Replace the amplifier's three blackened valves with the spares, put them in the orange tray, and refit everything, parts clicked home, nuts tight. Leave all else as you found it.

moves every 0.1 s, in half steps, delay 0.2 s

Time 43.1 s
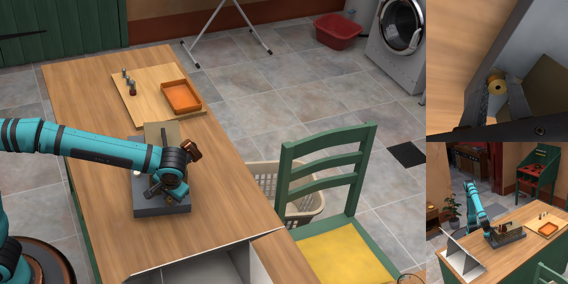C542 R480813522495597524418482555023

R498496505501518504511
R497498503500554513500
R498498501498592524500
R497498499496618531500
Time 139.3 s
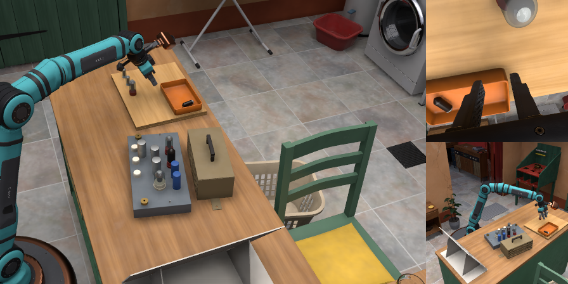C542 R443805681522596516454496589039

R399510546476510536500
R440528529
R474528511
hold
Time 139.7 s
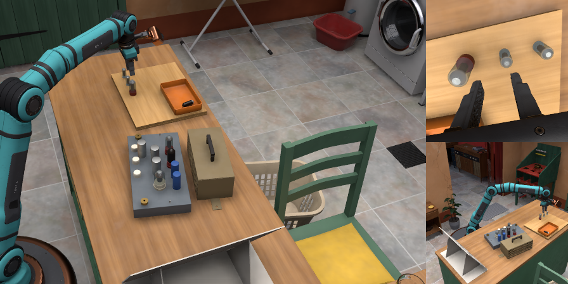C542 R425805690502600501460500592036

hold
hold
hold
hold
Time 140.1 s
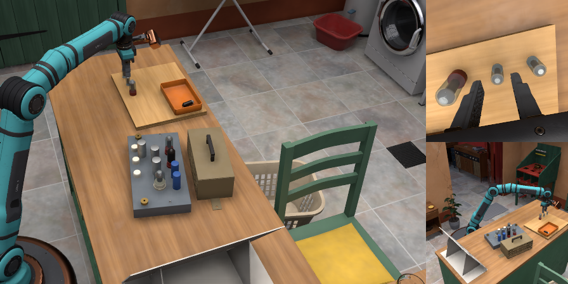C542 R423808691500600500460500592036

hold
hold
R501496496
hold
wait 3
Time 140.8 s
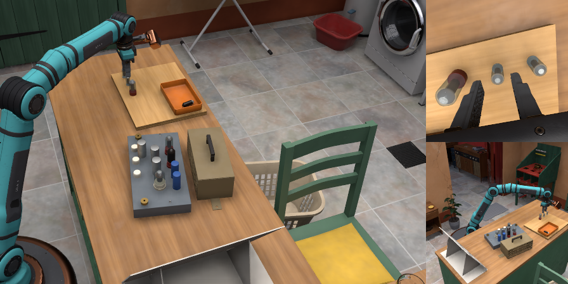C542 R423808691500600500460500592036

R503516497
R508536497
R508550497
R506550498
R504532499
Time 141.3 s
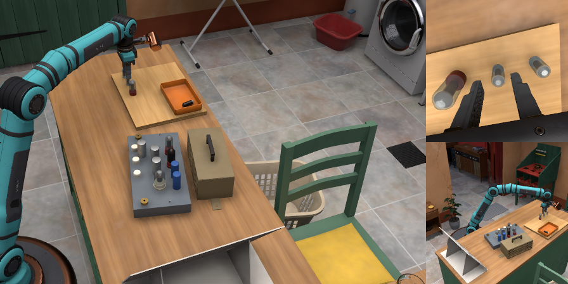C542 R424814691500600500460500592036

R501516497
hold
hold
hold
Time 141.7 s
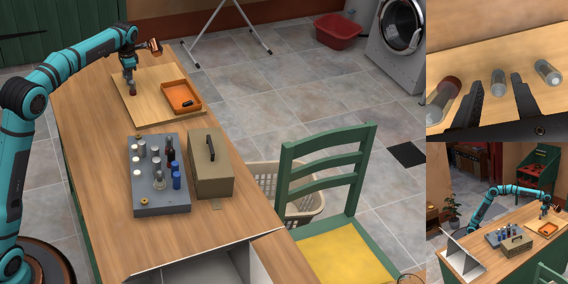C542 R425818691500600500460500592036

R498496501
R498496501500500500473
hold
hold
hold
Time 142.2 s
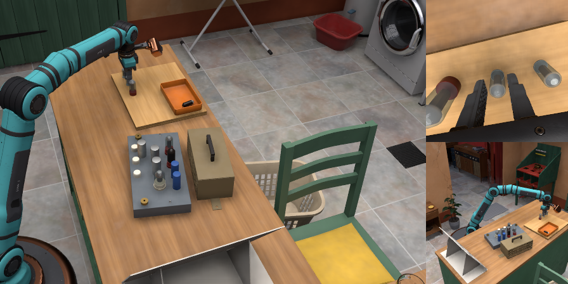C542 R424818691500600500460500592017

R499494498
R497484499
R497470499
R499454498
R501448496
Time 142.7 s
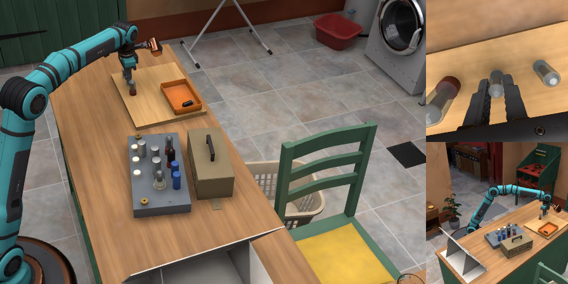C542 R424816692500600500460500592017

R501458497
hold
hold
hold
